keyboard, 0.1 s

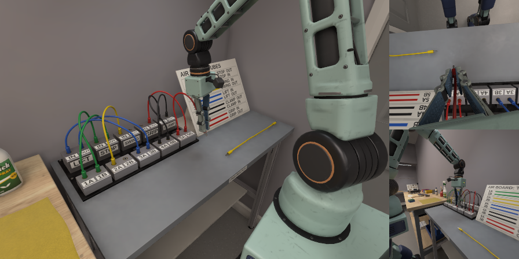R 50 375 648, 13 99 -7, -56 2 -82, 11. Base. Camera 518, 2 52 85, 100 -4 0

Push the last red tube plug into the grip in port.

> a23 r8 s9 i2 e7 j2 x11
